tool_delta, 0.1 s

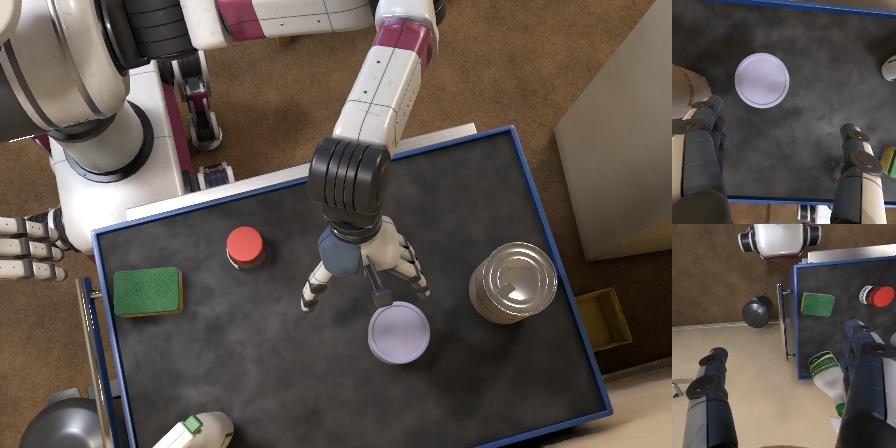R -383 766 138, 0 100 0, 97 0 26, 126, tips 0 -75 145, 23 74 147, 0 74 147, -23 74 147. L 36 915 141, 9 93 -36, -97 0 -25, 126, tips 0 75 145, 23 -74 146, 0 -74 147, -23 -74 147. Camera 2023, 0 97 24, 100 0 0

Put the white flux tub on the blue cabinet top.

R500500500500500500500 L514477511500506500500t500500500i500500500m500500500r500499500
